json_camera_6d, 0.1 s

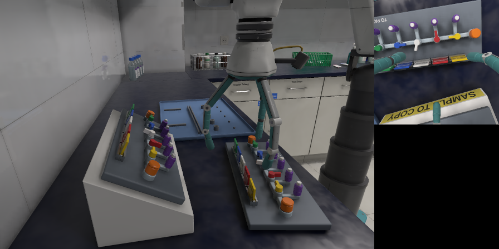R 117 45 466, 2 92 39, -64 31 -71, 122, tips 0 -68 199, 58 34 200, -58 34 200. Base. Camera 326, -2 -92 -38
{"arm": {"position": [0.117, 0.045, 0.466], "rotation": [0.772, 0.227, -0.594, -0.635, 0.312, -0.707], "gripper": 0.122, "thumb": [0.000, -0.068, 0.199], "index": [0.058, 0.034, 0.200], "middle": [-0.058, 0.034, 0.200]}, "base": [0.000, 0.000, 0.000]}

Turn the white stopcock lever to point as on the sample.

{"arm": {"position": [0.114, 0.073, 0.470], "rotation": [0.755, 0.233, -0.613, -0.655, 0.299, -0.694], "gripper": 0.148, "thumb": [0.000, -0.082, 0.199], "index": [0.070, 0.041, 0.200], "middle": [-0.070, 0.041, 0.200]}, "base": [0.000, 0.000, 0.000]}
